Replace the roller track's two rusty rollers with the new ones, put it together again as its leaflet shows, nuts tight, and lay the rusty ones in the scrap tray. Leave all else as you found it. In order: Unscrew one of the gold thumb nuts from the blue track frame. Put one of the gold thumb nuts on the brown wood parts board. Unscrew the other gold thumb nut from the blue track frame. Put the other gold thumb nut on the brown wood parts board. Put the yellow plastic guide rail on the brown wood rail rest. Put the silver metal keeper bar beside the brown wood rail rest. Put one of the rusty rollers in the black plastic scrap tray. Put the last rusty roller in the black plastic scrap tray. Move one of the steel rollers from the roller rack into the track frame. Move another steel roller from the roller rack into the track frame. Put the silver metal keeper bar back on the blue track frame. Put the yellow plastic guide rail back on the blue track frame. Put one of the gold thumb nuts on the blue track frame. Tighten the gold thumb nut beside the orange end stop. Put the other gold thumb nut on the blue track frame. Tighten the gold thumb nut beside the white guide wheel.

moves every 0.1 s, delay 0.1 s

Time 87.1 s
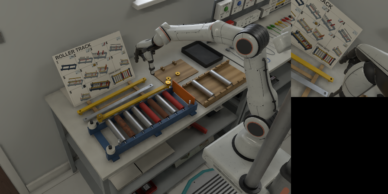C545 R501730549500600500440500580089t521492677i524642678m508563618r486557594l470555585e597633458

Rm501499491
Ri499500500
Rm500501496
hold
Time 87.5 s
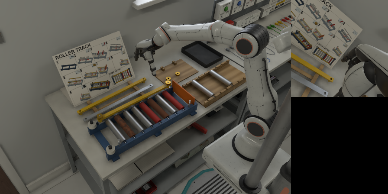C545 R501730549500600500440500580100t521484675i521649676m509562606r486557594l470555585e597633458

R500500495500502500500t500510501i500496501
R497502484500508500500t500515502i500490502
R494505473500514500500t500516501i500486501
R490507464500518500500t500513500i500486500
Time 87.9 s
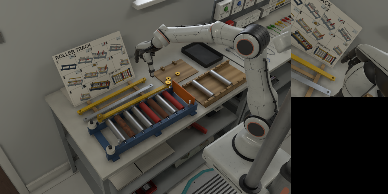C545 R499731545500600500446500584084t521496677i521641678m509562606r486557594l470556585e597632457

R488509460500521499500t500511500i500488500
R487510456500524499500t500512500i500488500
R486511453501526499500t500513500i500486500
R486511451501526499500t500511500i500487500
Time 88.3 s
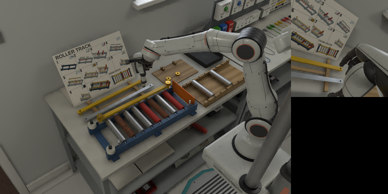C545 R494735527499600500476500597060t521512677i521623678m509562606r486557594l470556585e593632451

R486512448500527499500t500509500i500487500
R487512450499527499500t500509500i500488500
R486512450499527499500t500509500i500488500
R486512451499527499500t500509500i500489500
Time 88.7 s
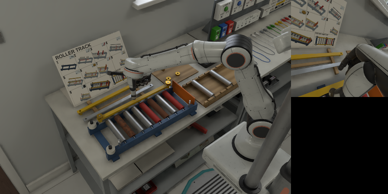C545 R488740506499600501517499599039t521524677i522606678m509562605r486557594l470556585e582636446

R486511449499528499500t500510500i500489500
R487511450498527499500t500510500i500490500
R487511450498526499500t500510500i499495500
R488511454498525499500t500504500i499497500
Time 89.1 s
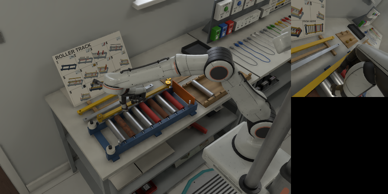C545 R482745484500600501556499583020t521536677i522594678m509562605r486557594l470555585e567646441

R489511458499523500500t500504500i500498500
R491509465499518500500t501507498i501490498m500500499r500500499l500500499
R494507473498514500500t500502500i500499500m500500501r499500500l501500500
R498503486498508500500
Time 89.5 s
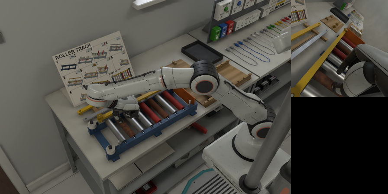C545 R477749468500600502578499562010t522543676i522588677m509562605r486557593l470556584e555658437

R500501496m500500501r500500501
R501499499
hold
hold
